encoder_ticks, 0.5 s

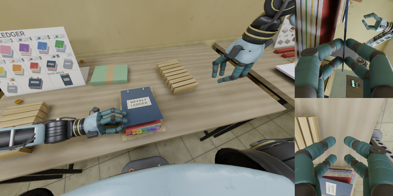R joints -16 102 43 117 -66 107 27, 356 -349 191, 0 0 -100, -99 -17 0, 12, tips 18 -21 131, 19 8 131, -19 8 131, -19 -21 131. L joints -50 114 14 140 41 34 -144, 298 46 91, 7 -99 -8, 24 -6 97, 2, tips 18 10 131, 19 -8 131, -19 -10 131, -19 9 131. Torso joints 604. Base. Camera 124 -13 446, 59 -10 -80, -18 -98 0
1871,3208,2533,3380,1293,3271,2358,12,18,-21,131,19,8,131,-19,8,131,-19,-21,131,1475,3342,2208,3644,2510,2435,408,2,18,10,131,19,-8,131,-19,-10,131,-19,9,131,604,0,0,2048

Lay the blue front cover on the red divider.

1871,3208,2532,3380,1293,3270,2358,13,18,-21,131,19,8,131,-19,8,131,-19,-21,131,1526,3340,2169,3667,2494,2410,426,1,18,9,131,19,-8,130,-19,-8,130,-19,9,131,604,0,0,2048
